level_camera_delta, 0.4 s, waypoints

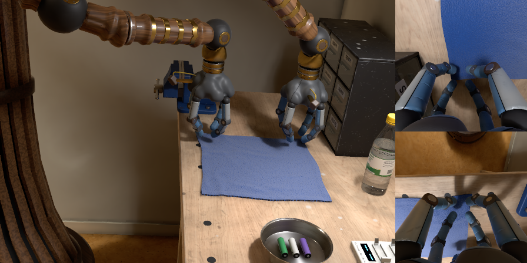R 81 669 1310, 0 100 0, 69 0 72, 37, tips 0 -28 179, 29 0 179, 0 29 179, -29 0 179. L 345 669 1316, 0 100 0, -68 0 -73, 38, tips 0 29 179, 29 0 179, 0 -29 179, -29 0 179. Camera 1586, 4 46 89, 100 -8 0

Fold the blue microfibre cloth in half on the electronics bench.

R502515502501500500501t500499500i500500501m500500501r500500501 L504514501500500500501t500500500i501500501m500500500r500500500
